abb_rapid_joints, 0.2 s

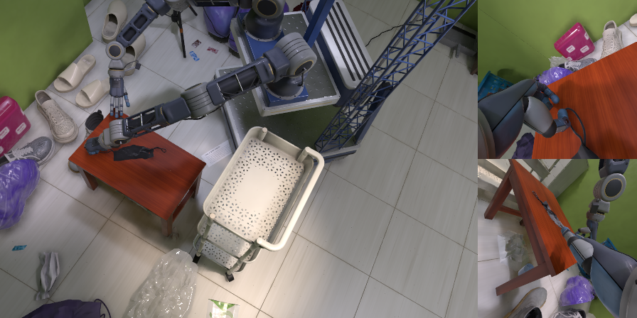R joints 31 103 62 57 -28 40 -88, 796 -53 371, 4 17 -98, 23 96 18, 24, tips 47 87 62, 22 120 82, 4 127 88, -14 121 82. L joints 15 97 34 38 -36 16 -10, 919 142 361, 0 0 -100, -97 24 0, 8, tips 15 -25 90, 15 -54 91, 5 -37 62, -8 -34 55. Torso joints 257. Camera 794 878 1842, -25 -35 -90, -95 28 16
T_ROB_R: MoveAbsJ [31.5,103.4,62.4,57.3,-28.4,40.0,-88.4], vmax, fine, tool0;
T_ROB_R: g_MoveTo 24.0;
T_ROB_R: Set_thumb [46.7,87.0,62.1];
T_ROB_R: Set_index [22.2,120.3,81.5];
T_ROB_R: Set_middle [3.9,127.1,88.2];
T_ROB_R: Set_ring [-14.5,121.2,82.1];
T_ROB_L: MoveAbsJ [14.6,97.0,33.5,37.7,-36.1,16.1,-9.6], vmax, fine, tool0;
T_ROB_L: g_MoveTo 7.9;
T_ROB_L: Set_thumb [14.7,-25.1,90.5];
T_ROB_L: Set_index [14.8,-54.4,91.4];
T_ROB_L: Set_middle [5.5,-36.7,62.4];
T_ROB_L: Set_ring [-8.3,-33.6,55.4];
Set_torso [257.1];

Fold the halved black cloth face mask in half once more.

T_ROB_R: g_MoveTo 24.2;
T_ROB_R: Set_thumb [46.7,87.0,62.0];
T_ROB_R: Set_index [22.2,120.2,81.6];
T_ROB_R: Set_middle [3.9,128.7,85.5];
T_ROB_R: Set_ring [-14.4,121.3,82.0];
T_ROB_L: MoveAbsJ [14.6,94.7,31.6,40.6,-35.8,15.3,-7.2], vmax, fine, tool0;
T_ROB_L: Set_thumb [14.8,-24.8,90.7];
T_ROB_L: Set_middle [5.5,-37.0,62.1];
T_ROB_L: Set_ring [-8.3,-33.8,55.1];
